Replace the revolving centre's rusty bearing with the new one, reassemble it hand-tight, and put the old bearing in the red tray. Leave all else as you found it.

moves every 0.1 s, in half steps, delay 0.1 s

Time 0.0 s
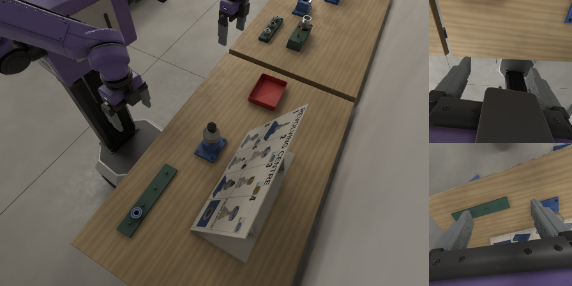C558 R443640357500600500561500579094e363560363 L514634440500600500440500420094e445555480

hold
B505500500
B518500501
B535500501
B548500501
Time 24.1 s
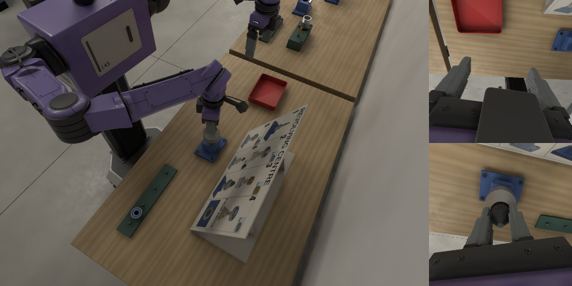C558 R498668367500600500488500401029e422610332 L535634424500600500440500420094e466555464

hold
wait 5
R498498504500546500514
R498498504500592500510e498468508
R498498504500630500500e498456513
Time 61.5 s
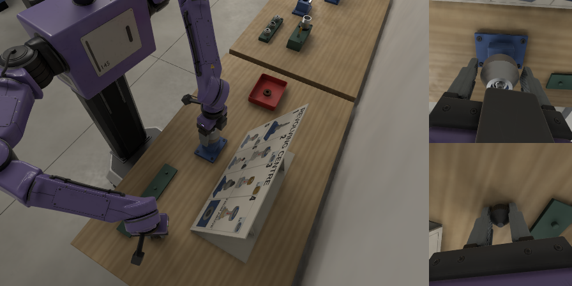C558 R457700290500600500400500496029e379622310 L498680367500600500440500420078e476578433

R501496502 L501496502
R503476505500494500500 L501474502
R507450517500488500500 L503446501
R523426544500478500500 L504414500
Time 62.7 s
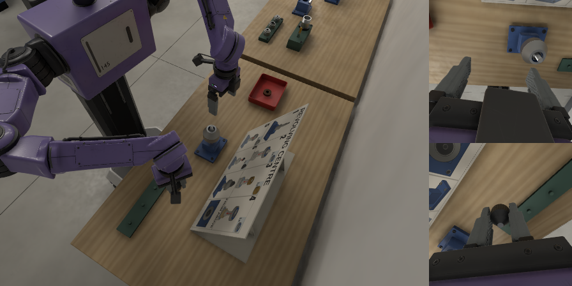C558 R473675322500600499409500458029e389612313 L508657387500600499440500420094e476564453

R559446611500464500500 L553498633
R558446614502464499500 L551496634
R559444616500466500500e577474546 L550494632
R560444618500466500500e578478552 L550492632
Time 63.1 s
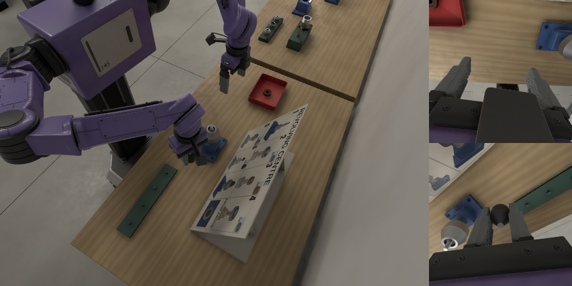C558 R485665343500600500421500438029e404606320 L518656412500600499440499420094e479559474

R562452617500464500500 L551494630
R563472611500464500500 L555494628
R562492600502466499500 L557496624e503508586
R544510569502472499500 L548496608e497506564
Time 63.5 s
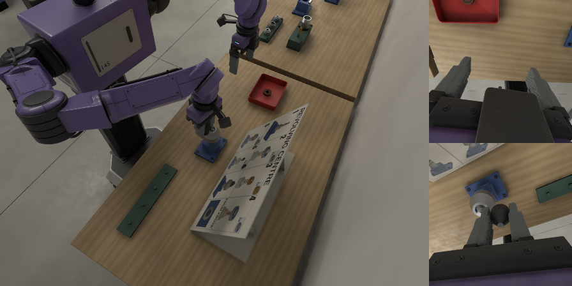C558 R494659360500600500434500425029e414603328 L526655431500600499440499420094e479559485

R525518539502480499500 L536498588503500501500e463480484
R510522513501486497500 L529496571e443466429
R501522502501488497500 L527492559e443466417
R498516497 L524490551501498497500e468484452
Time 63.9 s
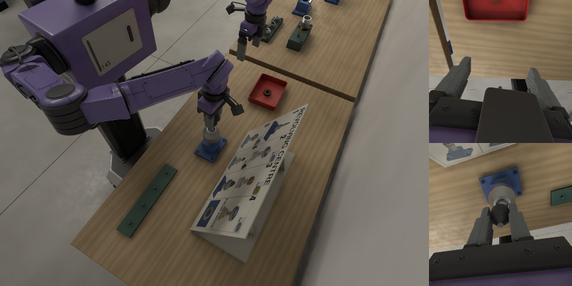C558 R499662367500600500443500418029e422605334 L532654446499600499440499420094e475557488

R500510500500496500500 L522494547e485494478
R503502505 L517498538
L510500522
hold
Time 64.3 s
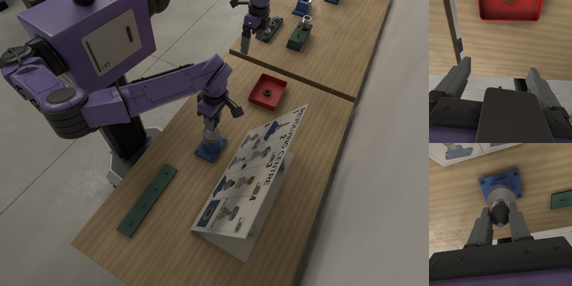C558 R499664367500600500446500416029e422607333 L536653453500600499440499420094e470555482

hold
R498498497
hold
R500500500
